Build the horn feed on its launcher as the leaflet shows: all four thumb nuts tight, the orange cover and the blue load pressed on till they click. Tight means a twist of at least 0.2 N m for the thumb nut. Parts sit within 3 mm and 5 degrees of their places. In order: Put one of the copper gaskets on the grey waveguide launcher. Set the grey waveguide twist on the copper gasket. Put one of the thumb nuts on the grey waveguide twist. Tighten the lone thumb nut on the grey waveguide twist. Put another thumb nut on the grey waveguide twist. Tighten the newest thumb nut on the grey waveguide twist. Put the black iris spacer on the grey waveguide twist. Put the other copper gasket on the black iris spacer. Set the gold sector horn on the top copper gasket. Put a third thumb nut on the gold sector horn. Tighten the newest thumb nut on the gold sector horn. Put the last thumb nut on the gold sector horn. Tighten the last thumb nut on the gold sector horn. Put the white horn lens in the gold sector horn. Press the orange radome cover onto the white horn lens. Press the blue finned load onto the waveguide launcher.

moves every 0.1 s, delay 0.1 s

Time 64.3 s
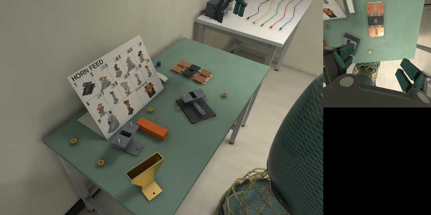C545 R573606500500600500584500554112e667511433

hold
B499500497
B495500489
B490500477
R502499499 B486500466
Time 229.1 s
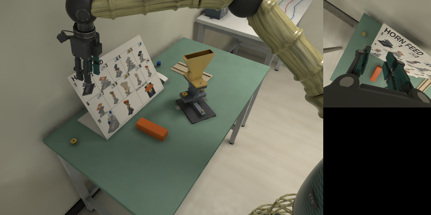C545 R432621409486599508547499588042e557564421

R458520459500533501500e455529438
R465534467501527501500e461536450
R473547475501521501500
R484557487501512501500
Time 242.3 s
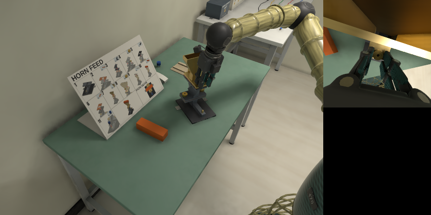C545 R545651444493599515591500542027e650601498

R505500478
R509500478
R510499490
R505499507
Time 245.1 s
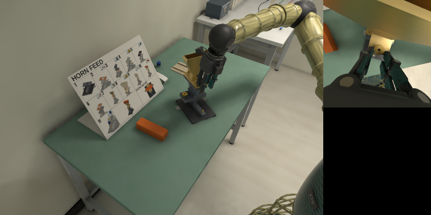C545 R545651443493599515591500542028e651601498

R496499491
R505499477
R510499478e498500500
R510499489e503513504
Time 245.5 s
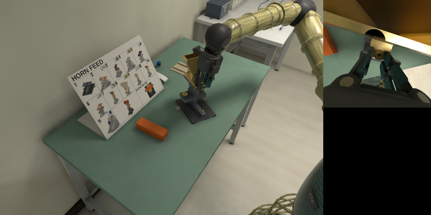C545 R546651439494599516591499541028e649598497

R505499507e506521506
R496500522e505520505
R489500520e499507501
R489500508
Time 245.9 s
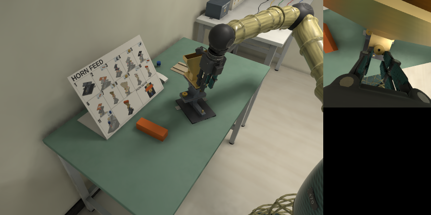C545 R545651442493599515591500542028e650605499

R496500491
R505500477
R510499478
R510499490
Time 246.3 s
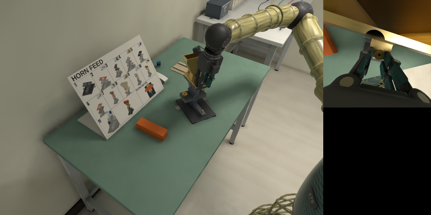C545 R546652439494599516591499541028e649601498

R505499507
R496500522
R492500521
R497500511
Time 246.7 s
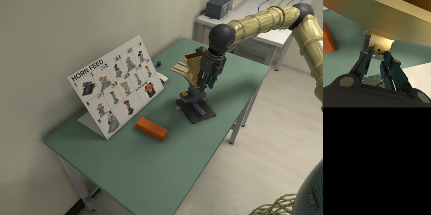C545 R546651443493599515591500542028e651605499

R502500504
hold
hold
hold
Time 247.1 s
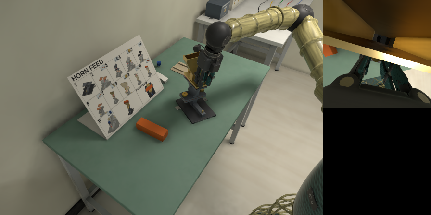C545 R545651444493599515591500542029e651605499

R502500500
hold
R499500499
R494500496
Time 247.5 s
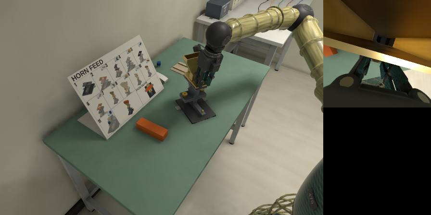C545 R545651444492599515591501542028e651605499

R497500488
R505499478
R509499479
R510499490
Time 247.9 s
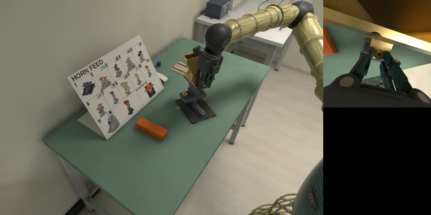C545 R546652439494599516591499541028e649601498

R504499506
R496500521
R490500520
R489500508e494498500
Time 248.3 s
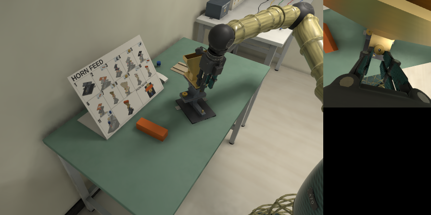C545 R546651442493599515591500542028e651604499

R496500492
R505500478
R509499478
R510499490
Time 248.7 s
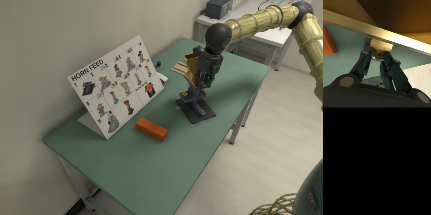C545 R546652439494599516591499541028e649601498

R504499506
R496500521
R490500520
R489500508
